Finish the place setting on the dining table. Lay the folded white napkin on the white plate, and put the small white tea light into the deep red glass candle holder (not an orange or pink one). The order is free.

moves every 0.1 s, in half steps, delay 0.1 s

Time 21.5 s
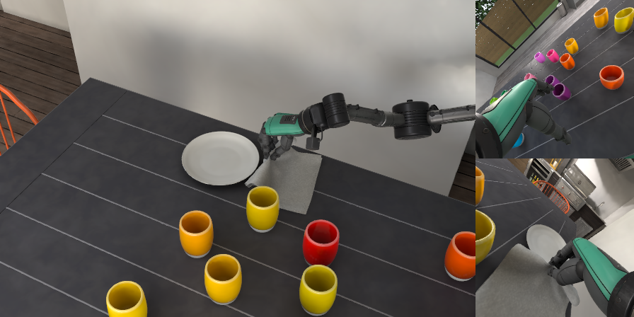C544 R519754520478597507408477533000t515536624i521551626m504551626r487547621l472549609e615753550 L672713441500600500545500589096t515512623i521394624m504394625r487393622l472396602e746693413

R420498531506494516500e486470498
R418498531504496517500e483468493
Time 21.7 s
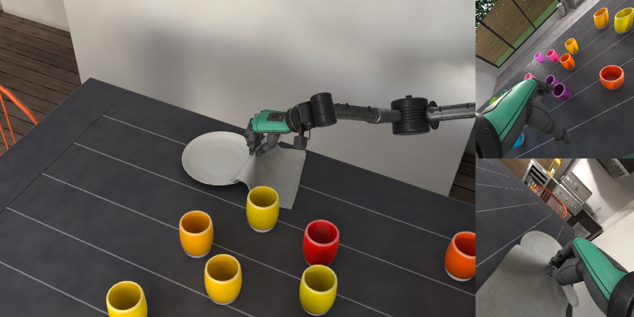C544 R511754523473596509409472531000t515536624i521551626m504551626r487547621l472549609e613750551 L672713441500600500545500589096t515512623i521394624m504394625r487393622l472396602e746693413

R419500529504496517500
R419510527504496517500
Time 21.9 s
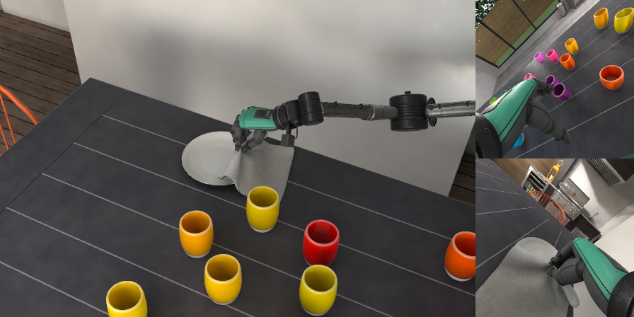C544 R502753526468594511410467529000t515537624i521551626m504551626r487547621l472549609e611746550 L672713441500600500545500589096t515512623i521394624m504394625r487393622l472396602e746693413

R424522527503496514500
R438532524502498510500
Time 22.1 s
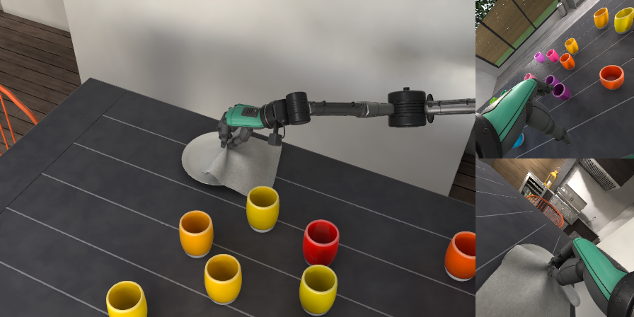C544 R493754529463592512412462527000t515537624i521551626m504551626r487547621l472549609e609742548 L672713441500600500545500589096t515512623i521394624m504394625r487393622l472396602e746693413

R454534517
R468532510
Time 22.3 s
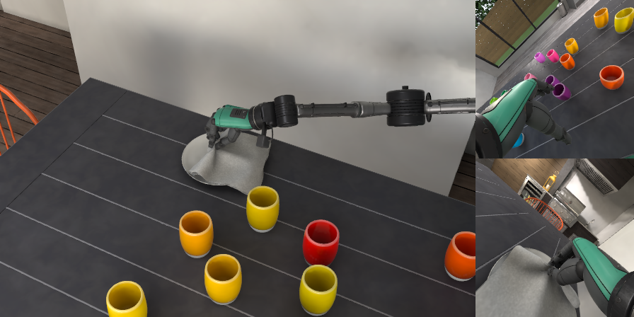C544 R486757532460591512413459526000t515537624i521551626m504551626r487547621l472549609e607739545 L672713441500600500545500589096t515512623i521394624m504394625r487393622l472396602e746693413

R476526505
R488514502
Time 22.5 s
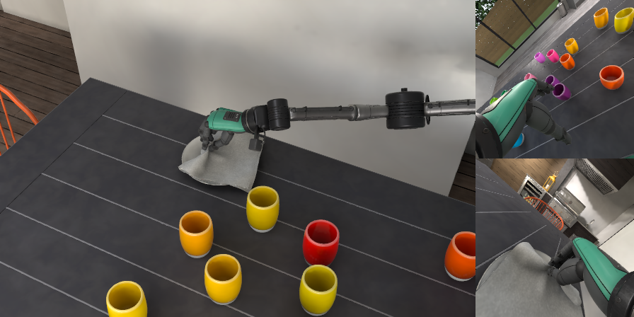C544 R482761534460591512413458526000t515537624i521551626m504551626r487547621l472549609e606737540 L672713441500600500545500589096t515512623i521394624m504394625r487393622l472396602e746693413

hold
R500500500
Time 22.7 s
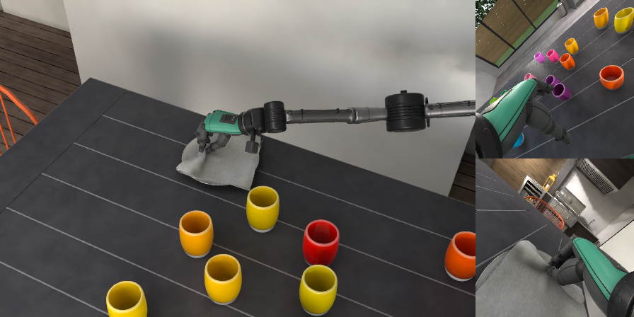C544 R480762534460591512413458526000t515537624i521551626m504551626r487547621l472549609e605736538 L672713441500600500545500589096t515512623i521394624m504394625r487393622l472396602e746693413

hold
hold
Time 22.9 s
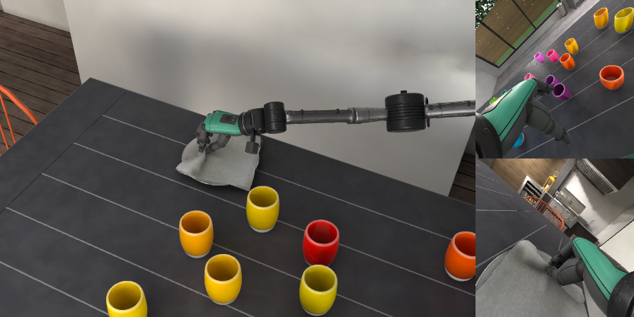C544 R480762534459591512413458526000t515537624i521551626m504551626r487547621l472549609e605736538 L672713441500600500545500589096t515512623i521394624m504394625r487393622l472396602e746693413

hold
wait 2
R497498501t506543475i497474487m501487493r500501501l500501500
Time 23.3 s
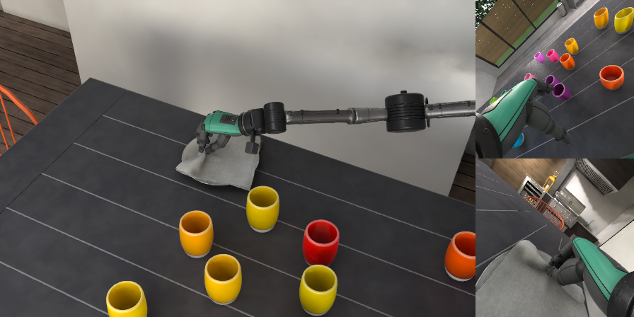C544 R480763534459591512413457526000t515537624i521551626m504551626r487547621l472549609e605736538 L672713441500600500545500589096t515512623i521394624m504394625r487393622l472396602e746693413

R495496502t503525489i499491496m500502498r499512503l496512503
R492494503t500489501i501525503m500527502r498530503l497526503
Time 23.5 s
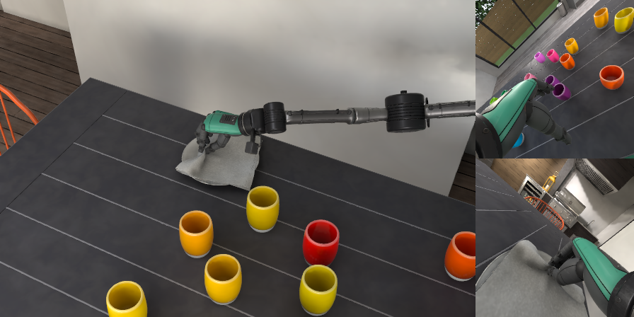C544 R480762534459591512413457526000t515537624i521551626m504551626r487547621l472549609e605736537 L672713441500600500545500589096t515512623i521394624m504394625r487393622l472396602e746693413

R492492503t500465500i500543501m500539500r498539500l499539499
R494490504t501458500i500540500m501534500r500534498l502532496
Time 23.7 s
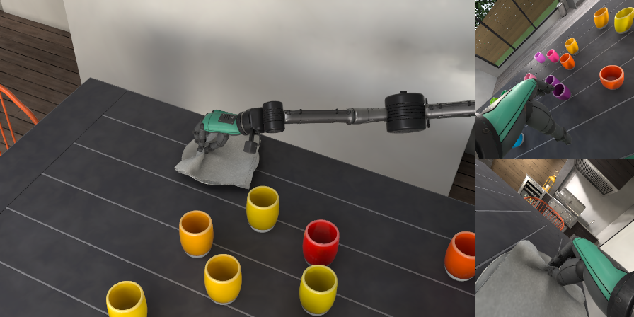C544 R479762534459591512413458526003t515538624i521553626m504558626r486560624l469561612e604735535 L672713441500600500545500589096t515512623i521394624m504394625r487393622l472396602e746693413

R495486502t500470499m500518498r502519497l503519495
R497470501499500497500t500489499i500514496m500508499r502509498l503509497
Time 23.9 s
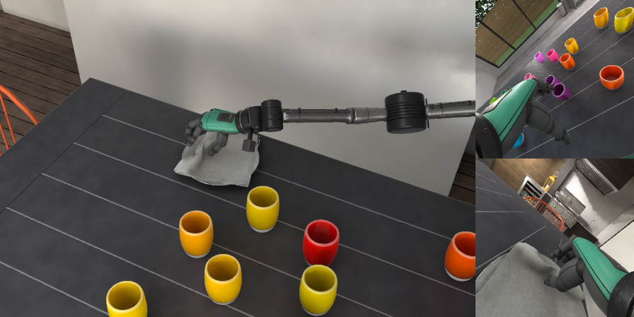C544 R479761535459591512413458526061t515509626i521584629m504586627r485586623l470587610e604733534 L672713441500600500545500589096t515512623i521394624m504394625r487393622l472396602e746693413

R504452500t500499500i500505498
R518428499498502495500i500501499
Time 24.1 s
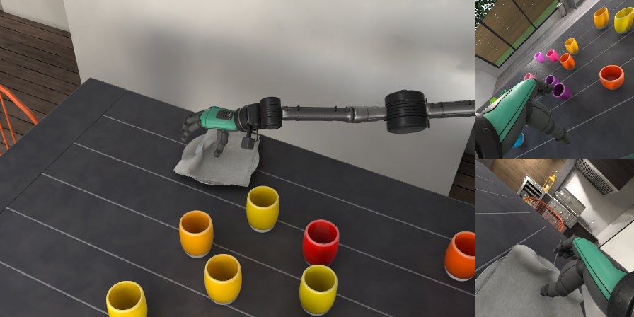C544 R478759535460591512413458526079t515498624i521593626m504592626r487593622l472591608e603731533 L672713441500600500545500589096t515512623i521394624m504394625r487393622l472396602e746693413

R529418499497502492500t500501500
R543430496497502492500l499502499
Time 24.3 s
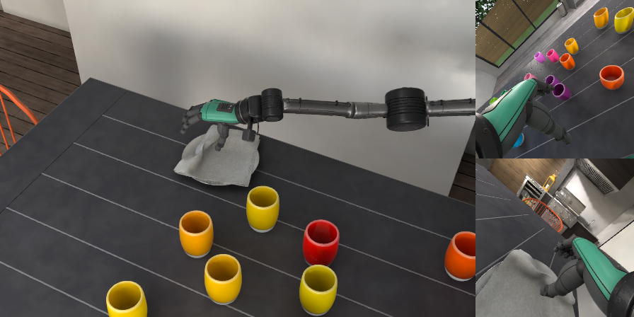C544 R480752535461592512412460527080t515499625i521595625m504594626r487594621l473594607e603730534 L672713441500600500545500589096t515512623i521394624m504394625r487393622l472396602e746693413

R552454494498502495500e512530544
R557466493498502495500e514540534
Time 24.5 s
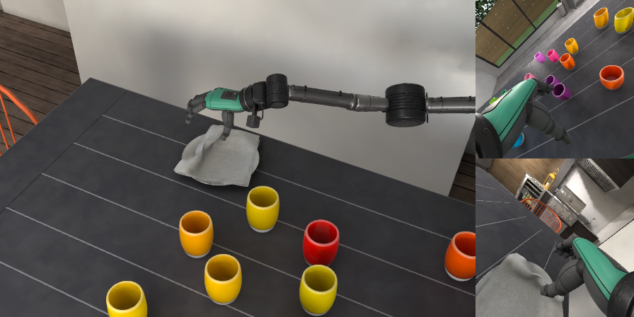C544 R484744534464593511412462528080t515499625i521594625m504594626r487595621l473594607e604730538 L672713441500600500545500589096t515512623i521394624m504394625r487393622l472396602e746693413

R570468494499502493500e517544531
R588466491497502492500e522550526
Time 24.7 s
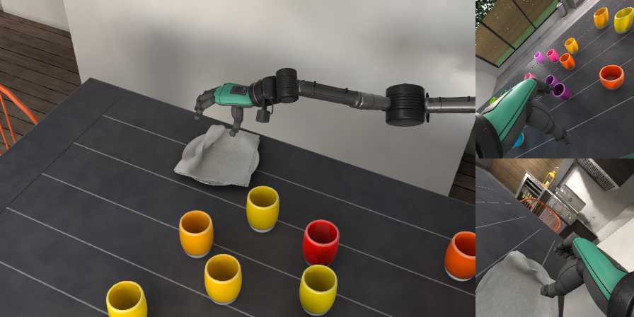C544 R490740533465593510411464529080t515499624i521594625m504594626r487595621l473593608e605735542 L672713441500600500545500589096t515512623i521394624m504394625r487393622l472396602e746693413

R601466492498502490500
R606466496498502490500
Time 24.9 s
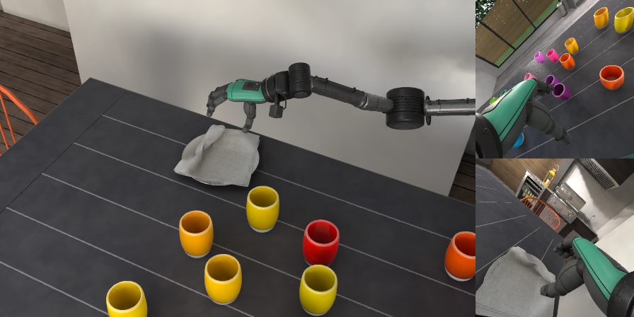C544 R499737532467594510411466529080t515499624i521594625m504594626r487595621l473592608e608740545 L672713441500600500545500589096t515512623i521394624m504394625r487393622l472396602e746693413

R600470494498502490500
R592472493498502490500
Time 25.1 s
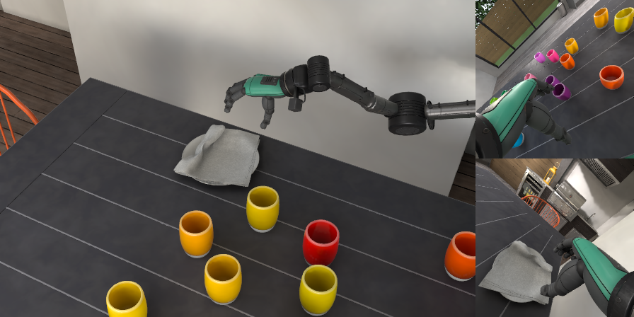C544 R510733532470595509410468530080t515499624i521594625m504594626r487595621l473592608e610746546 L672713441500600500545500589096t515512623i521394624m504394625r487393622l472396602e746693413

R575476492498502490500
R556482495499502493500
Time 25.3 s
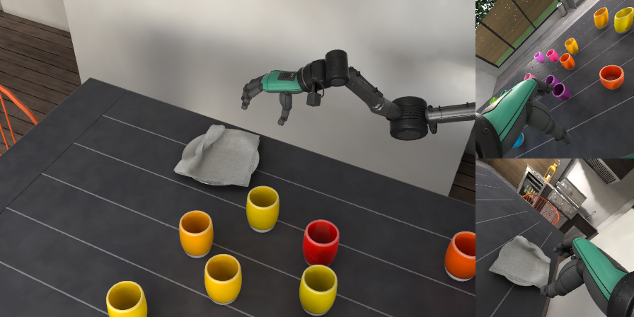C544 R520730531472596508410471531080t515499624i521594625m504594626r487595621l473592608e612749546 L672713441500600500545500589096t515512623i521394624m504394625r487393622l472396602e746693413

R531490498
hold
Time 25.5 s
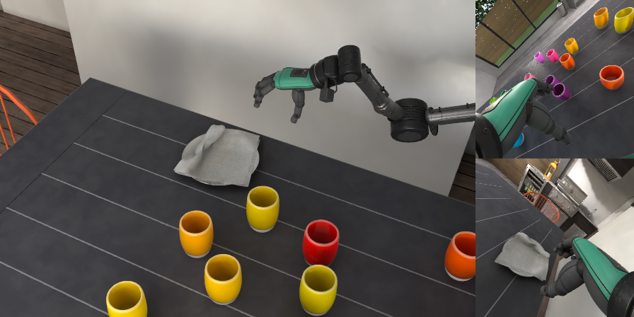C544 R526728531474596508409473532080t515499624i521594625m504594626r487595621l473592608e612750546 L672713441500600500545500589096t515512623i521394624m504394625r487393622l472396602e746693413

R502500501
hold
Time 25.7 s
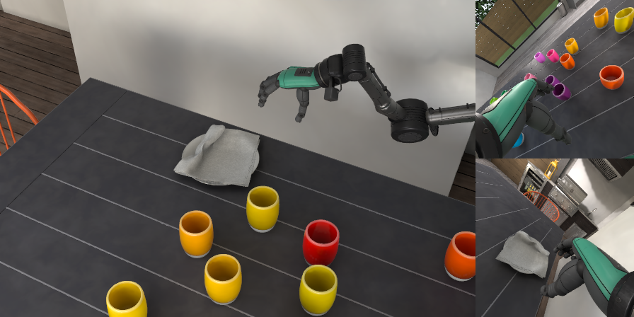C544 R528728530474596508409473532080t515499624i521594625m504594626r487595621l473592608e612750546 L672713441500600500545500589096t515512623i521394624m504394625r487393622l472396602e746693413

hold
hold
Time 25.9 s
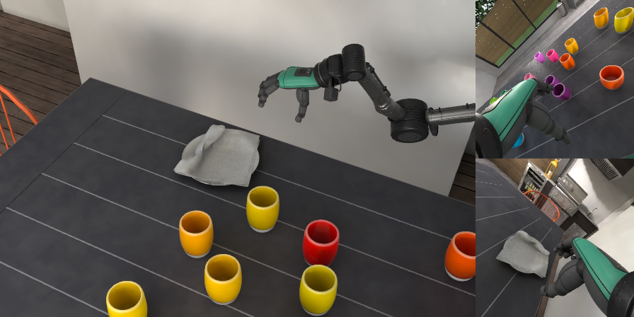C544 R528728530475596508409474532080t515499624i521594625m504594626r487595621l473592608e612750546 L672713441500600500545500589096t515512623i521394624m504394625r487393622l472396602e746693413

hold
hold
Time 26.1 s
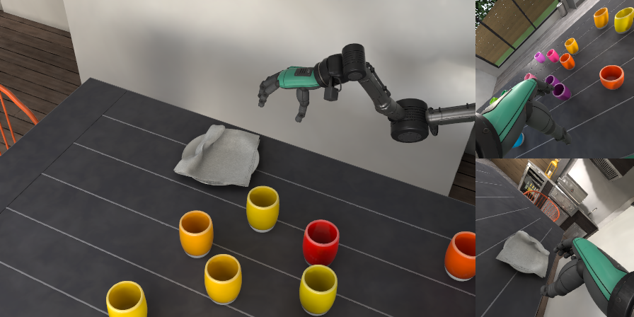C544 R528728530475596508409474532080t515499624i521594625m504594626r487595621l473592608e612750546 L672713441500600500545500589096t515512623i521394624m504394625r487393622l472396602e746693413

hold
hold
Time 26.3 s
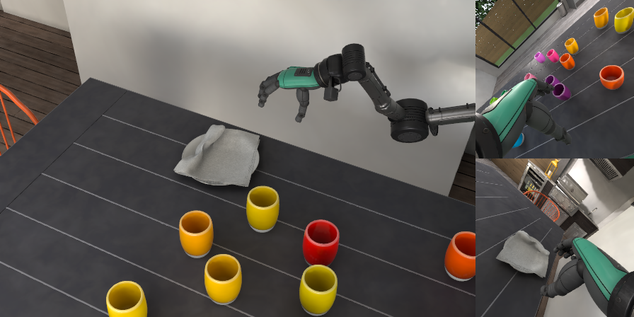C544 R528728530475596508409474532080t515499624i521594625m504594626r487595621l473592608e612750546 L672713441500600500545500589096t515512623i521394624m504394625r487393622l472396602e746693413

hold
hold
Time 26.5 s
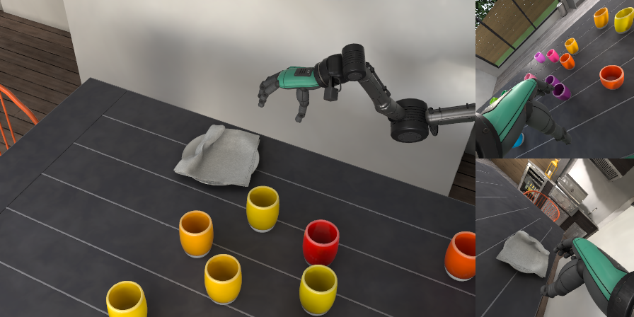C544 R528728530475596508409474532080t515499624i521594625m504594626r487595621l473592608e612750546 L672713441500600500545500589096t515512623i521394624m504394625r487393622l472396602e746693413

done
